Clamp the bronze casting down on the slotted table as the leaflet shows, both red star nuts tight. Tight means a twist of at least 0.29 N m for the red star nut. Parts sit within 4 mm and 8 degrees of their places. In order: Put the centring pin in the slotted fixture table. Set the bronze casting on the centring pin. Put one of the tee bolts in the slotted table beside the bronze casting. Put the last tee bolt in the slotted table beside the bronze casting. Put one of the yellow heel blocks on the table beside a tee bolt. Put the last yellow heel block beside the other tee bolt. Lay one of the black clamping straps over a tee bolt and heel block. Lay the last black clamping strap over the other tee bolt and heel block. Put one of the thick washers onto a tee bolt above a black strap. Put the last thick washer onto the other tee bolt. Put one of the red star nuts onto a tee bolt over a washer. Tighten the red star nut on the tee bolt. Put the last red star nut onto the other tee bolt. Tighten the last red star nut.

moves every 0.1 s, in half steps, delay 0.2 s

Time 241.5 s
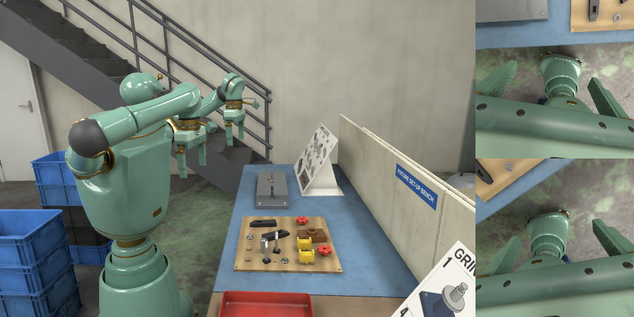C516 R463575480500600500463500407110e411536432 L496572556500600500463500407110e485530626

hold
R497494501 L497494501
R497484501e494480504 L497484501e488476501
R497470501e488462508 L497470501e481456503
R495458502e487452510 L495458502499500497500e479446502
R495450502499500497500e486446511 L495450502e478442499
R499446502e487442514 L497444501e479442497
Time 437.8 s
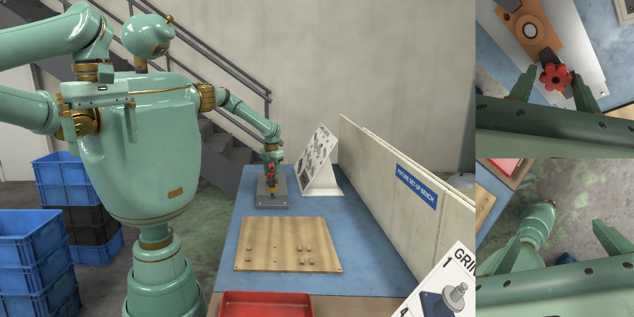C516 R433536403500600500435500424110e364500388 L534625597499600501571501429054e480534627

L502500501500432500500e502496501
L500500500500462500500
hold
hold
hold
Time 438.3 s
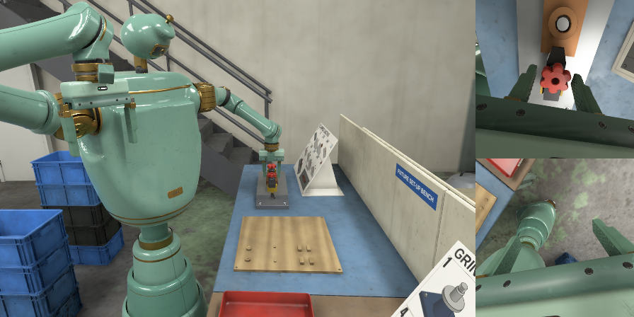C516 R433536403500600500435500424110e364499388 L535625597499600500598501483054e480533627

L499500502500500500460
L500500500500500500460
L500500500500500500460
hold
L500500500500504500500
L500500500500520500500
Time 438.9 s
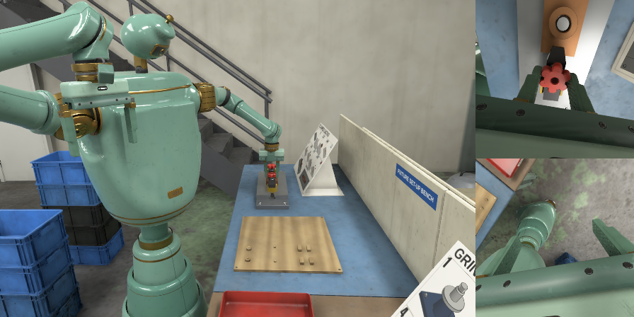C516 R433536403500600500435500424110e364499388 L535625597499600500598501482040e480533627

L500500500500540500500
L500500500498570499500e493504501
L498500499498596499500e490508502
L498500499500608500500e493508501
L498500499500610500500e497504501
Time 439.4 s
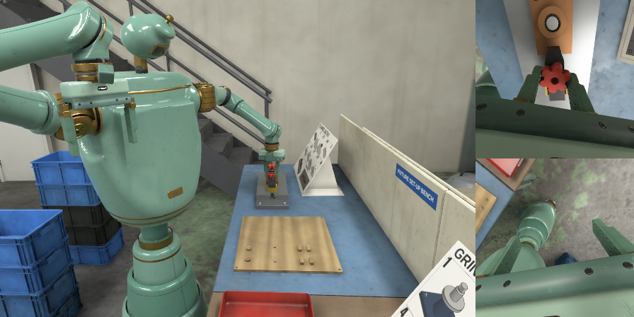C516 R433536403500600500435500424110e364500388 L535625597499600500589501454040e481533627

L498500499500608500500e498504499
L499500497499608502500e498504499
L501500498499610502500e500504500
L500500500499610502500e498504499
L498500499497610501500e496504500
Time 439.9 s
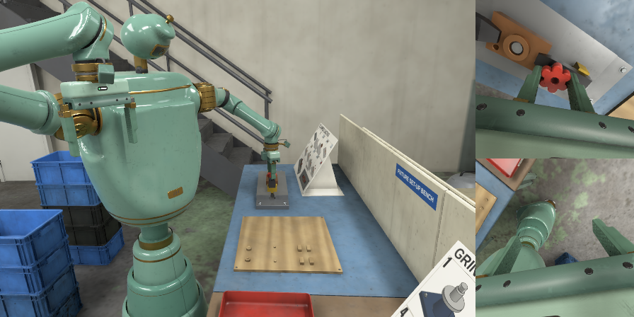C516 R433536403500600500435500424110e364500388 L535625597500600501510501401040e479534627

L498500499497608501500e496504500
L498500499499608502500e497504501
L498500499499610502500e498504499
L498500499500610500500e498506499
L498500499500610500500e500502500
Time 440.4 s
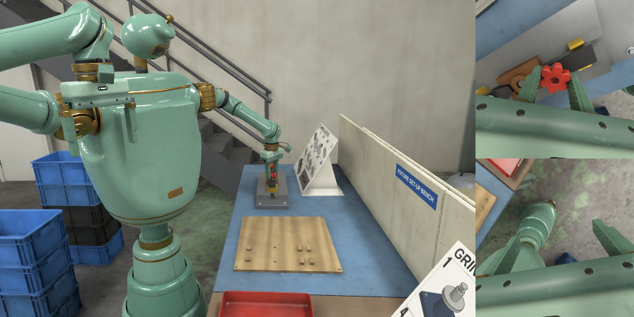C516 R433536403500600500435500424110e364500388 L535625597501600500421501438040e478536627

L497500501499610502500e500502500
L497500501501608503500e498506499
L497500501502608501500e498506499
L497500501500610500500e500502500
L497500501502610501500e500500500
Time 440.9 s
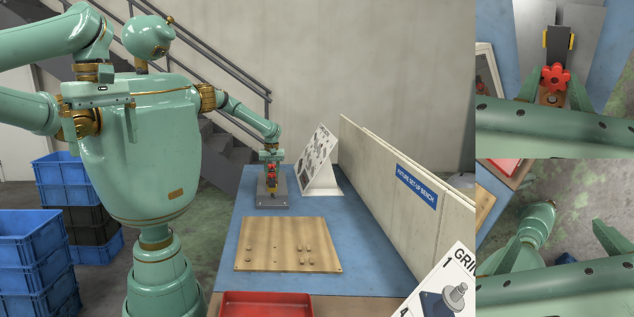C516 R433536403500600500435500424110e364500388 L535625596501600500406501533040e478537627

L497500501502610501500e500502500
L497500501501610503500e500502500
L497500503501610503500e500502500
L497500501502610501500e500502500
L499500502500606500500e498504499
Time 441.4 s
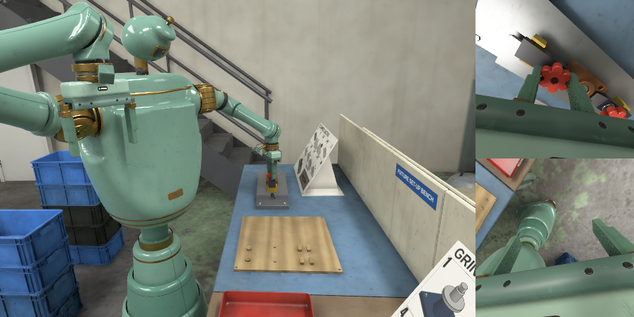C516 R433536403500600500435500424110e365500388 L535625596500600499478501598040e477538627

L499500502500590500500e498504499
L499500502500568500500e500500500
L499500502502538501500e500502500
Le500502500
hold
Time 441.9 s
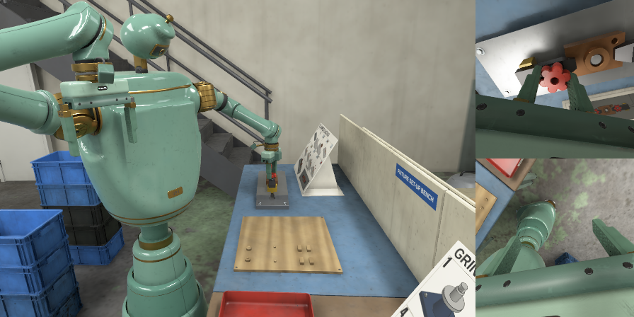C516 R433536403500600500435500424110e364499388 L534625596500600499560500580040e477538627

L499500502500500500500
hold
hold
L499500502502498501515
L499500502502492501514
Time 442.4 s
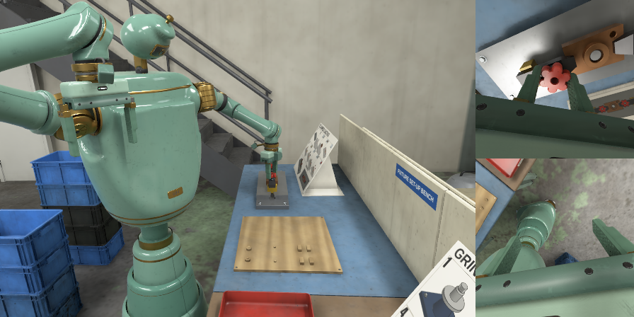C516 R433536403500600500435500424110e364500388 L534625596500600499564501577040e476539627

L499500502500474500500
L500498500500452500500
L500498500500424500500e500500500
L501500498500404500500e500502500
L500500500500394500500e500500500
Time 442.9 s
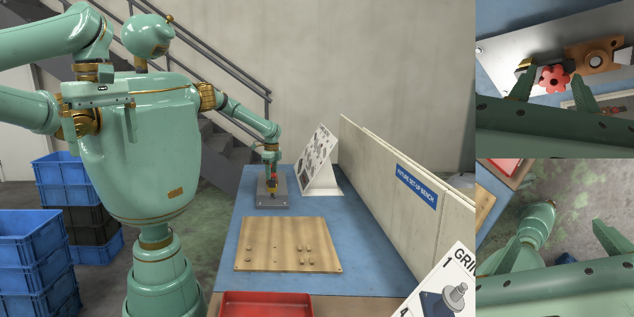C516 R433536403500600500435500424110e364500388 L534625597500600500548501587054e477538627

L498498499500392500500e502494501
L497498501500392500500e502492501
L500500500500392500500e502494501
L500500500500392500500e503498499
L500500500500392500500e504498500
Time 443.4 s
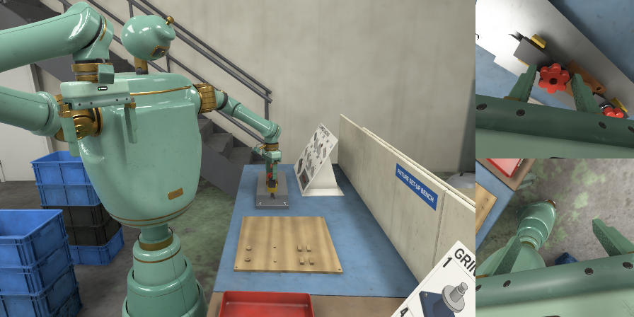C516 R433536403500600500435500424110e365500388 L534625597500600499457500590054e477537627

L500500500500392500500e504496500
L500500500500392500500e504498500
L500498500500392500500e504496500
L500500500500392500500e504498500
L500500500500392500500e504498500
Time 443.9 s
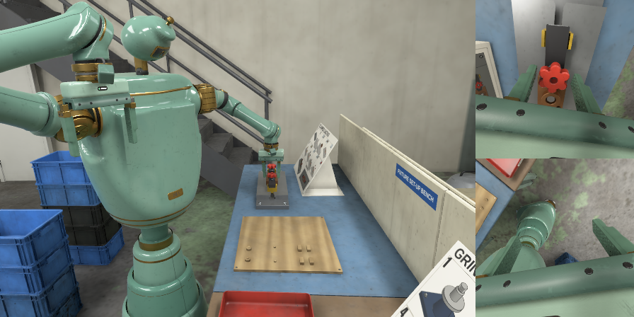C516 R433536403500600500435500424110e365500388 L535625597501600500401501513054e478536627

L500500500499392502500e504496500
L498498499499392502500e503496499
L498500499500392500500e502496501
L498500499500392500500e502496501
L500500500500394500500e503496499
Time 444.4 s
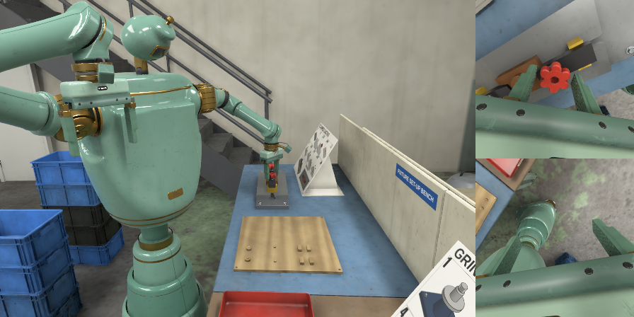C516 R433536403500600500435500424110e365500388 L535625597500600500435500424054e479535627

L500498500500394500500e502496501
L500498500500392500500e503496499
L500498500500392500500e502496501
L500500500500392500500e503498499
L500500500500392500500e502496501
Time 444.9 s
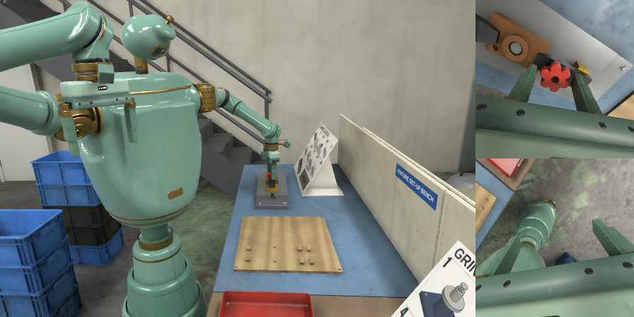C516 R433536403500600500435500424110e365500388 L535625597500600500528500404054e479534627

L500500500500396500500e502496501
L500498500500412500500e500496500
L500500500500432500500e500500500
L500500500500462500500
L500498500500486500500
